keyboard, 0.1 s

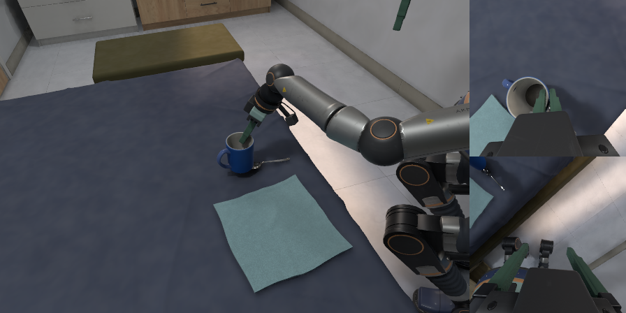R 430 310 854, -1 100 1, 48 0 88, 80. L 4 570 696, -39 91 17, 41 1 91, 7. Camera 657, -3 68 73, 100 4 0

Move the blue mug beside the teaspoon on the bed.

L> f5 x7
